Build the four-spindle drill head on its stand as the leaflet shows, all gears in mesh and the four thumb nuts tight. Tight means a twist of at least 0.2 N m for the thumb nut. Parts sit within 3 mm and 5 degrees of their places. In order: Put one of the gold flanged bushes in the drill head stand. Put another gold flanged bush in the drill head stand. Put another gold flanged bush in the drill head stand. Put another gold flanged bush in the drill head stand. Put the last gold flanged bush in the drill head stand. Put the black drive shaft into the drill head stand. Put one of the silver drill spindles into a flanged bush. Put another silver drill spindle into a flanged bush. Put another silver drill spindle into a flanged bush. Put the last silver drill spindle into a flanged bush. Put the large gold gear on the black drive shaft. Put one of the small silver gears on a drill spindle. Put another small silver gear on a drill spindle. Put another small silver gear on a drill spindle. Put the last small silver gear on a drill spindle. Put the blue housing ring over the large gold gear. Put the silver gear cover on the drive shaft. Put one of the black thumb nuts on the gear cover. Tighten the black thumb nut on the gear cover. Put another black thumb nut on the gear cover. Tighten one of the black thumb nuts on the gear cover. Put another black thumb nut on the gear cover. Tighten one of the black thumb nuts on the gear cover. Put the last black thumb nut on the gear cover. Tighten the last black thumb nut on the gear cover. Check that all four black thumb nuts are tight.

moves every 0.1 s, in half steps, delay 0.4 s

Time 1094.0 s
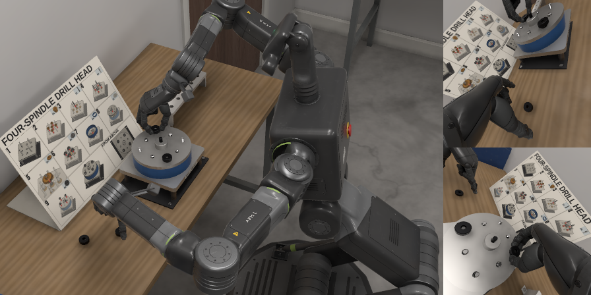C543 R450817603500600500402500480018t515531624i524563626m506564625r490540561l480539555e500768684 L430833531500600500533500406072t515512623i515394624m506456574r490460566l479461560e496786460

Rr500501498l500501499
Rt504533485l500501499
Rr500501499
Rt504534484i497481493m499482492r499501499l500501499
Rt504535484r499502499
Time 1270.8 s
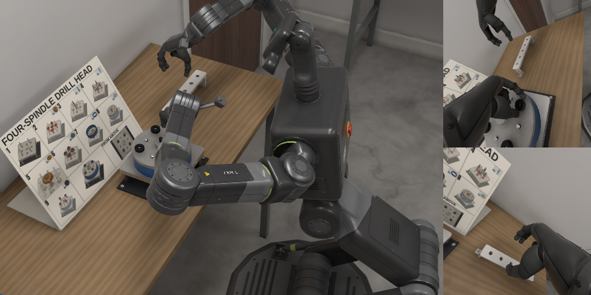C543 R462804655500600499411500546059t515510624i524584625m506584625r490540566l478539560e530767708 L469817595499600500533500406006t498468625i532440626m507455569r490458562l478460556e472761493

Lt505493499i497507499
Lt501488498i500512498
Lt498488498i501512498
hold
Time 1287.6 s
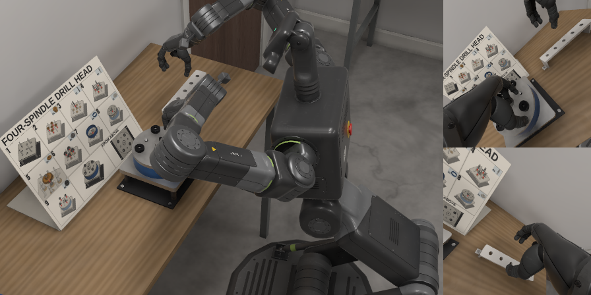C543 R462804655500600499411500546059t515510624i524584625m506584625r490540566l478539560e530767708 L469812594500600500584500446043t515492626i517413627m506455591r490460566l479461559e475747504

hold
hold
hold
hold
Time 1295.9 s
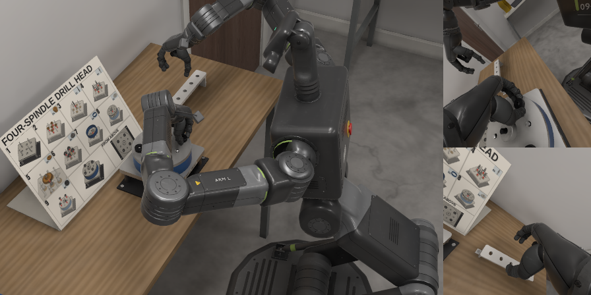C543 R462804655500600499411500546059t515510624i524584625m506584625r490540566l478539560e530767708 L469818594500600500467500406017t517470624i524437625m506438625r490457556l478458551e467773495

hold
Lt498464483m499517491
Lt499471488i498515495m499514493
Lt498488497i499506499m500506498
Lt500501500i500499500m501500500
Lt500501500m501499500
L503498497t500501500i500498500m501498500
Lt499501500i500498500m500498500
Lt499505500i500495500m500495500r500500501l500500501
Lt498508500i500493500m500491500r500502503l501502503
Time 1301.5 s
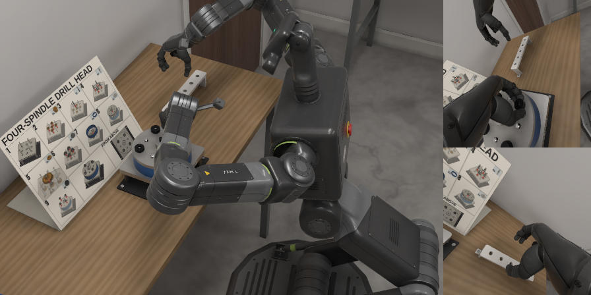C543 R462804655500600499411500546059t515510624i524584625m506584625r490540566l479539560e530767708 L469818595500600500530500405017t516472624i527440625m508439625r490460560l479461555e472761493

L502498499500518500500
L502498499500518500500t502461482r500499499l500499499
L503498500500516500500
L503498500500516500500
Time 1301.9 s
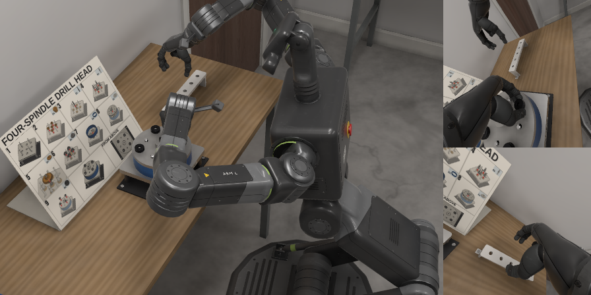C543 R462804655500600499411500546059t515510624i524584625m506584625r490540566l479539560e530768708 L469818595500600500521500402018t516472624i522439626m508439625r490459558l479460553e472762492

L504498499500518500500
L504498499500518500500t498461482i498521491r499499499
L504498499500518500500
L504498499500516500500
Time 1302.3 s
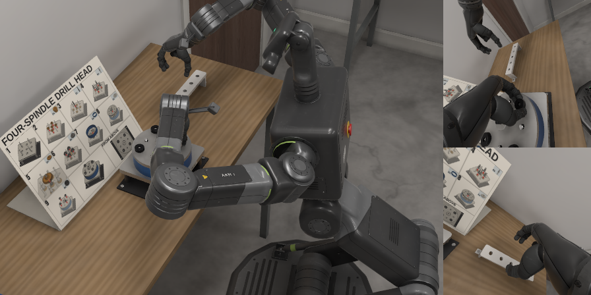C543 R462804655500600499411500546059t515510624i524584625m506584625r490540566l479539560e530767708 L469818595500600500509500400018t519472624i523439626m508440625r490458556l478458551e471764492

L504498499500512500500t496461482i495519492m498515492
L503498497500508500500t497462482i494518492m498516492
L502498499500506500500
L502498499500506500500
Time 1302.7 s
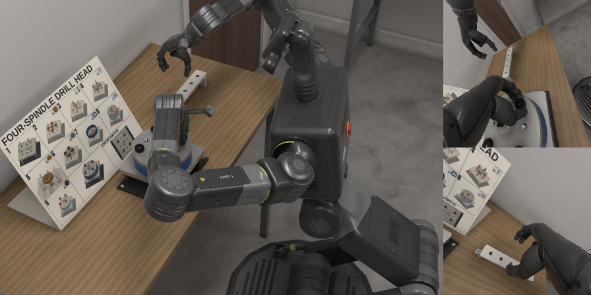C543 R462804655500600499411500546059t515510624i524584625m506584625r490540566l479539560e530767708 L469818595500600500497500400017t520472624i526439626m507441625r490457556l478458551e470767493

L503498497500506500500
L504498499500506500500
L504498499500508500500
L504498499500508500500t495461482i496520492m497515493
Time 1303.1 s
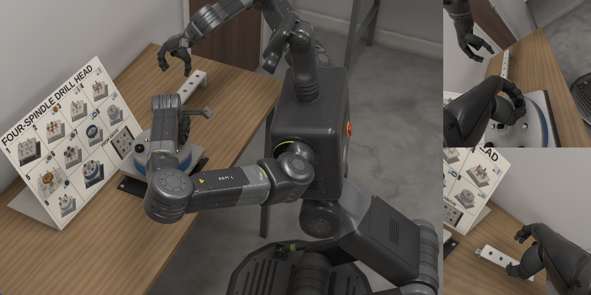C543 R462804655499600499411500546059t515510624i524584625m506584625r490540566l479539560e530767708 L469818595500600500491500400013t519470624i525441625m508442624r489457555l478458551e469768493

L504498499500508500500
hold
L504498499500506500500t494462482i493517493
L503498500500508500500
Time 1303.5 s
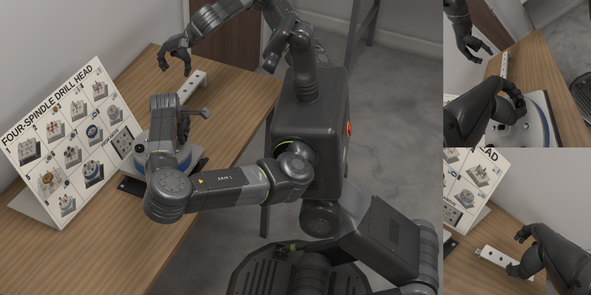C543 R462804655500600499411500546059t515510624i524584625m506584625r490540566l479539560e530767708 L469818595500600500487500401014t520470624i525440625m508443624r489457555l478458551e469769493

L503498500500508500500
L503498500500508500500t493463482i494519492
Le498498504
L502498499500506500500i496521491
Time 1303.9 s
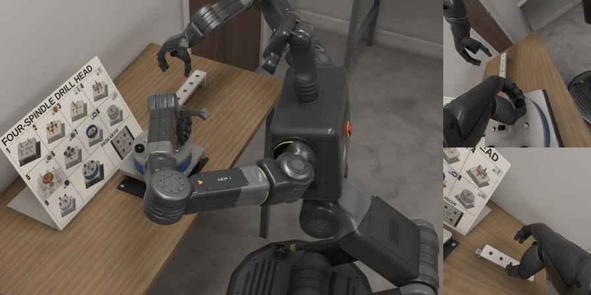C543 R462804655500600499411500546059t515510624i524584625m506584625r490540566l479539560e530767708 L469818595500600500484500401012t520469624i527442625m507442625r489457555l478458551e468770493

L502498499500508500500
L503498500500510500500
L503498500498514501500t492463482i491514494
L503498500500514500500
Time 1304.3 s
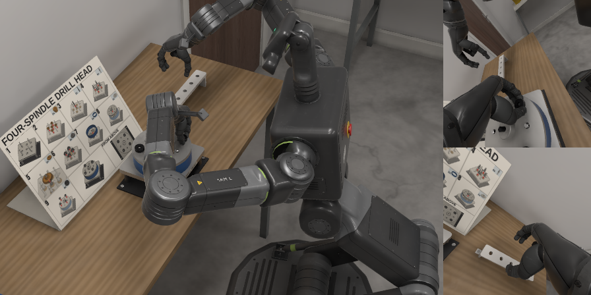C543 R462804655500600499411500546059t515510624i524584625m506584625r490540566l479539560e530767708 L469818595500600500479500402013t520469624i523440626m506442625r489457555l478458551e468771494

hold
Li493518492
hold
Lt492463482i495520491
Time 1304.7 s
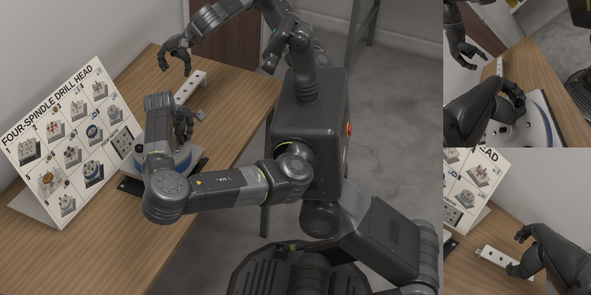C543 R462804655499600499411500546059t515510624i524584625m506584625r490540566l479539560e530768708 L469818595500600500473500404011t519469624i530443625m506442625r489457555l478458551e467771495

hold
hold
Lt491463482
hold
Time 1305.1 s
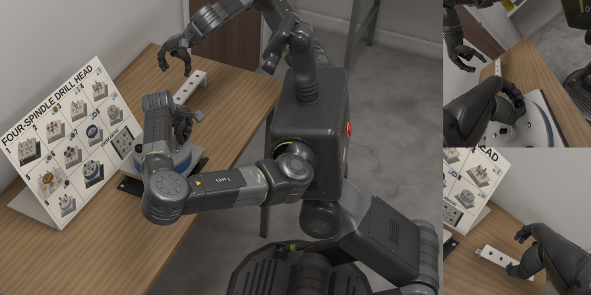C543 R462804655499600499411500546059t515510624i524584625m506584625r490540566l479539560e530768708 L470818595501600500470501404013t519469624i524440626m506442625r489457555l478458551e467772495

hold
Lt497477492i496511496m499509496
Lt498496499i499502499m500502499
Lt500501500i500499500m500499500
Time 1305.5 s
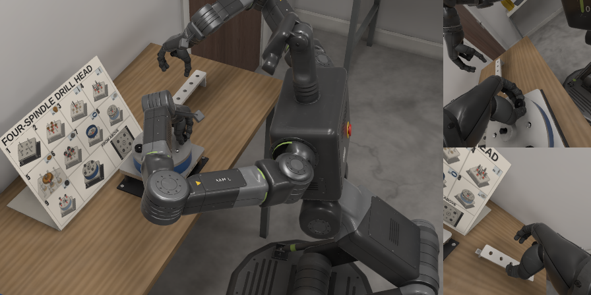C543 R462804655500600499411500546059t515510624i524584625m506584625r490540566l479539560e530768708 L469818595501600500471501404013t519469624i527441625m506442625r489457555l478458551e467772495

Lt499501500i500499500m501498500
Lt499501500i500498500m501497500
Lt498502500i500498500m500497500
Lt497506499i499492499m500492500r500502502l500501502
Lt495510499i499489500m500487500r500501503l500501503
Lt494510499i498491500m500490500r501502507l501503504
Lt497504500i498496500m500496500r501501508l501502506
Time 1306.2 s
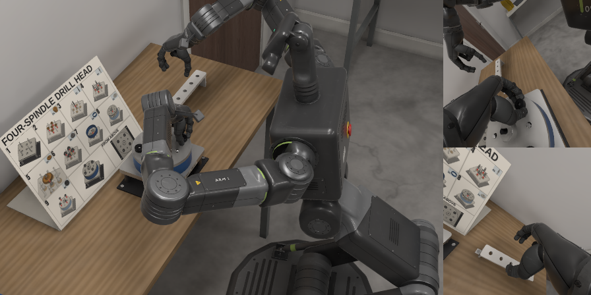C543 R462804655500600499411500546059t515510624i524584625m506584625r490540566l479539560e530768708 L469818595501600500470500405018t521472625i527439626m506439625r489457555l478458551e467772495

Lt499499500i498499500l500501505
Lt500497501r500500504l500500504
Li499500500
Ll500500501
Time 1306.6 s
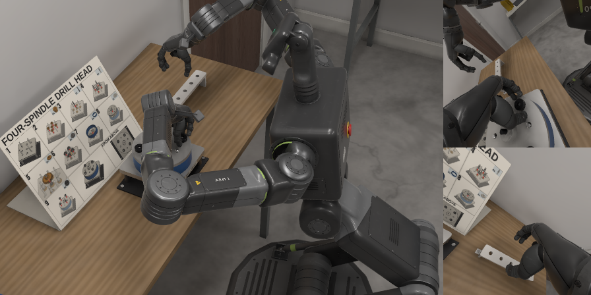C543 R462804655500600499411500546059t515510624i524584625m506584625r490540566l479539560e530768708 L469818595501600500470500405038t516481624i526429625m506428625r490459559l479460554e467772495

Lt500499500
hold
hold
hold
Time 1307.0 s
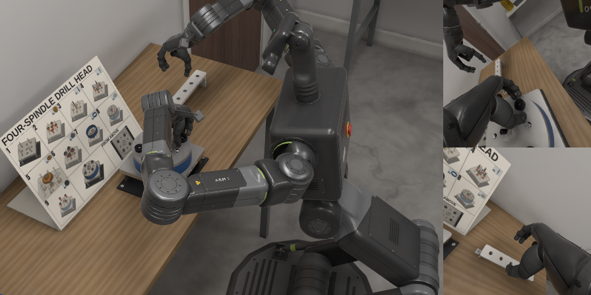C543 R462804655500600499411500546059t515510624i524584625m506584625r490540566l479539560e530768708 L469818595501600500470500405037t515480625i524428625m506428625r490459566l479461559e467772495

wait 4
L502490499
L502482499
L500472497500496503500
L500468494500488503500
L501468489500478500500e518470484
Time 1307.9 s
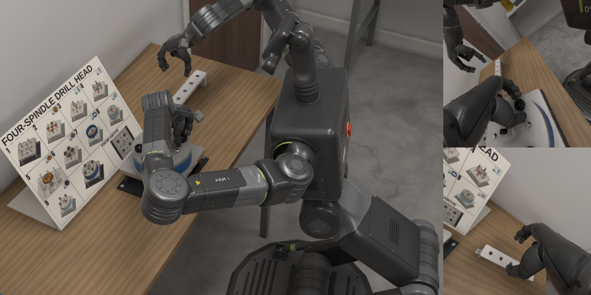C543 R462804655500600499411500546059t515510624i524584625m506584625r490540566l479539560e530768708 L469818595501600500470500405036t515479625i524428625m506428625r490459566l479461560e467772495

L501474486500468500500
L497480484501464502500
L496488483498464501500
L494492484500464500500
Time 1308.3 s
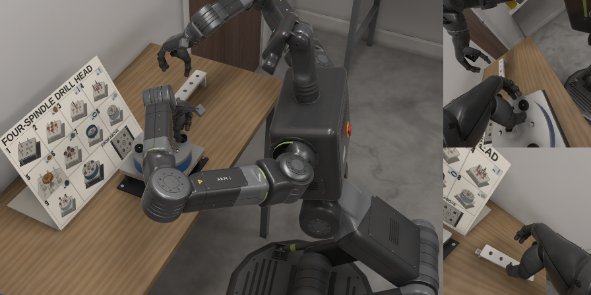C543 R462804655500600499411500546059t515510624i524584625m506584625r490540566l479539560e530768708 L469812594500600500475500403036t515479625i524428625m506428625r490459566l479461560e468770495

L494494484500462500500
L494496484500462500500
L494498484500464500500
L493498482501464502500e521478487
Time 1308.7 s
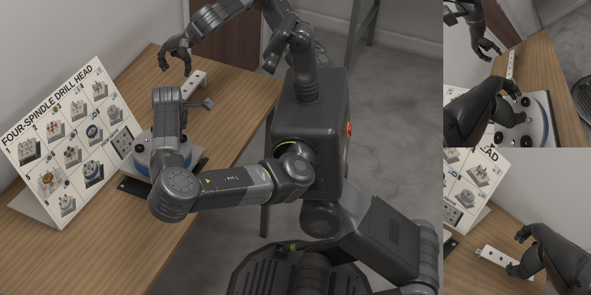C543 R462804655500600499411500546059t515510624i524584625m506584625r490540566l479539560e530767708 L468809591499600500501500400036t515479625i524428625m506428625r490459566l479461560e473764490

L493498482500464503500
L493498482498464501500
L493498482500464500500
L493498482500462500500
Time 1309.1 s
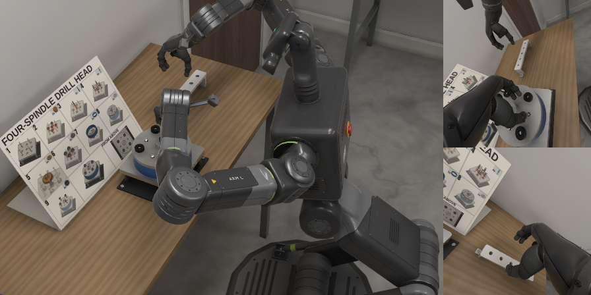C543 R462804655500600499411500546059t515510624i524584625m506584625r490540566l479539560e530767708 L466809588500600500527500404036t515479625i524428625m506428625r490459566l479461560e476761486

L494498484500462500500
L494498484500464500500e511478504
L494498484500464500500
L494498484500464500500
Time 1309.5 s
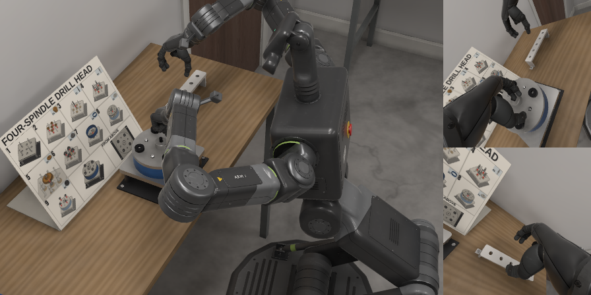C543 R462804655500600499411500546059t515510624i524584625m506584625r490540566l479539560e530767708 L464809584499600500552500414036t515479625i524428625m506428625r490459566l479461560e480757484

L493498482498462501500
L493498482498462501500
L494500484500464500500
L494502484500464500500
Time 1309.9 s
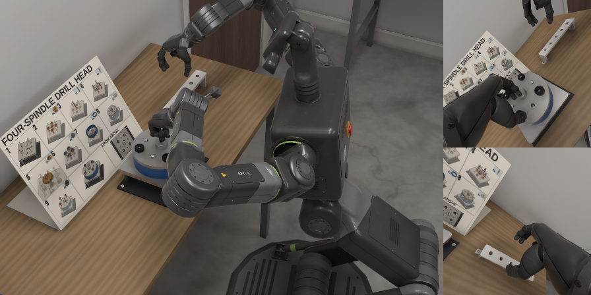C543 R462804655500600499411500546059t515510624i524584625m506584625r490540566l479539560e530767708 L463809581500600500573500431036t515479625i524428625m506428625r490459566l479461560e482753484

L493504482500464500500e503480516
L494510484500468500500
L495514485498474501500
L499514490498480501500
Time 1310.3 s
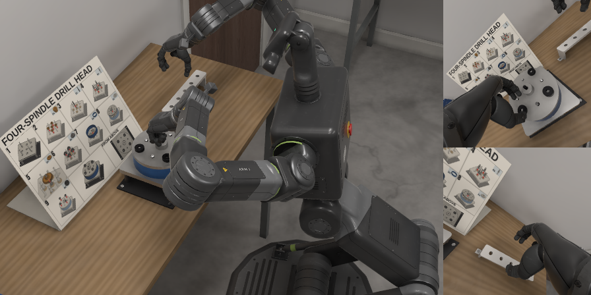C543 R462804655500600499411500546059t515510624i524584625m506584625r490540566l479539560e530767708 L461809577500600500588500453036t515479625i524428625m506428625r490459566l479461560e483750486

L501508492500486500500
L502504496
hold
hold
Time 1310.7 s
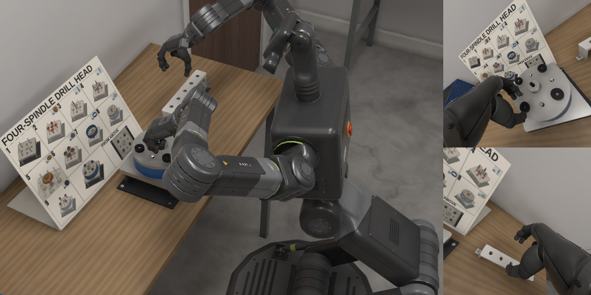C543 R462804655500600499411500546059t515510624i524584625m506584625r490540566l479539560e530767708 L459811574499600499596501473036t515479625i524428625m506428625r490459566l479461560e483747489

hold
hold
hold
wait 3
L503500500
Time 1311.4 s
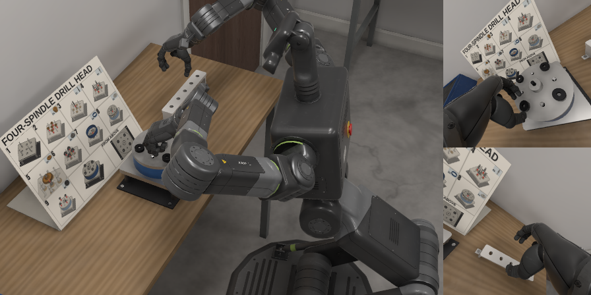C543 R462804655500600499411500546059t515510624i524584625m506584625r490540566l479539560e530767708 L459813574499600500597500478036t515479625i524428625m506428625r490459566l479461560e482747490

L506504500
L506510500
L503512500
L503512500
L503510500
L502508499
L502506499
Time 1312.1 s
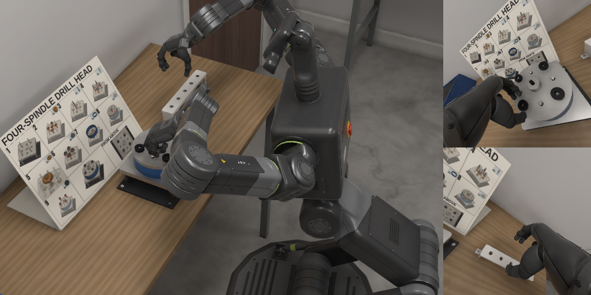C543 R462804655500600499411500546059t515510624i524584625m506584625r490540566l479539560e530767708 L460814574499600500597500478036t515479625i524428625m506428625r490459566l479461560e482747491

hold
hold
hold
Lt500494500i500505500m500504500
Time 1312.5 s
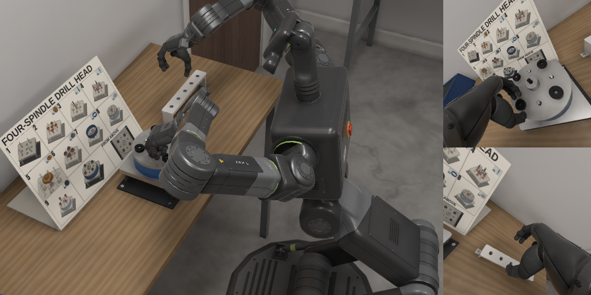C543 R462804655500600499411500546059t515510624i524584625m506584625r490540566l479539560e530767708 L460816574499600500597500477036t515479625i524428625m506428625r490459566l479461560e481748491

hold
Li500505500m500504500
Lt500495500i500505500m500504500
Lt500495500i500505500m500504500
Lt500500499i500505500m500504500
Lt500501499i500501500m500504500
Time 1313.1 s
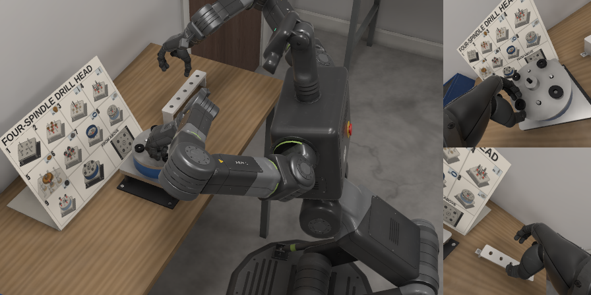C543 R462804655500600499411500546059t515510624i524584625m506584625r490540566l479539560e530767708 L460817574499600500597500477029t515475625i524431625m506431625r490459566l479461560e480748491

L502500499m500505500
Lt501492499i499504499m500502499
Lt502478494i498511497m500507497r500500497l500500498
Lt503471490i498515495m499511495
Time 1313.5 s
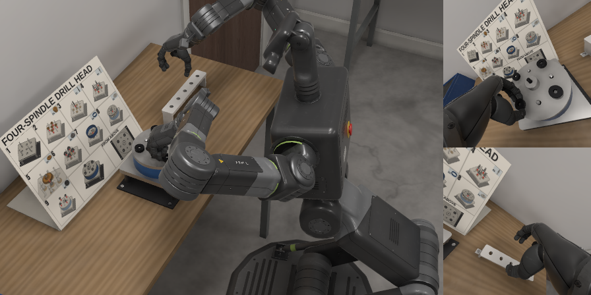C543 R462804655500600499411500546059t515510624i524584625m506584625r490540566l479539560e530767708 L460817574499600500597500478023t515473625i524436626m506435625r490459566l479461560e480748491

Lm499511495r500500497l501500497
Lt502473490i498516494m499512494r500500497
Lr500500497l501499497
Lt502472490m500512495r500500497
L502498499500502500500t503470488i496517494m500513495r500500497l500500498
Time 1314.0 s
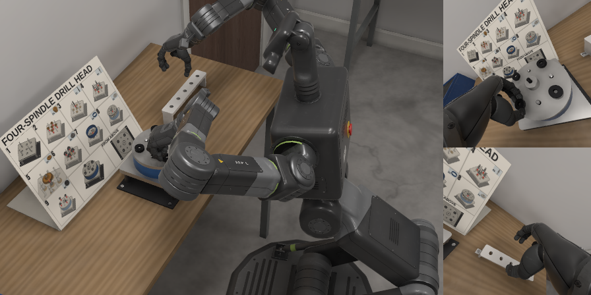C543 R462804655500600499411500546059t515510624i524584625m506584625r490540566l479539560e530767708 L460817574499600500597500478019t516471624i524437626m506437625r490459564l479461558e480748491

L502498499500506500500t503466485i496518493m500514494l500500498
L502498499500510500500t504463482i496520492m500516492r500499497l500500498
L502500499500512500500i496521492
L500500500500514500500t503464483l500499499
